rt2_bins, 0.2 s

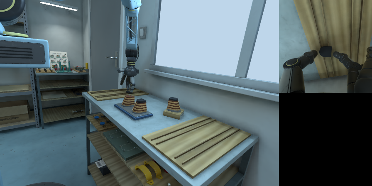R 719 298 47, 0 2 -100, 22 97 2, 50, tips 0 -38 176, 30 124 157, 0 35 178, -30 125 156. Base. Camera 134 -631 307, 57 78 -25, 81 -58 7

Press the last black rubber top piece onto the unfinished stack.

0 127 127 124 125 129 129 170 128 128 128 128 128 128 128 128 128 128 128 128 128 128 128
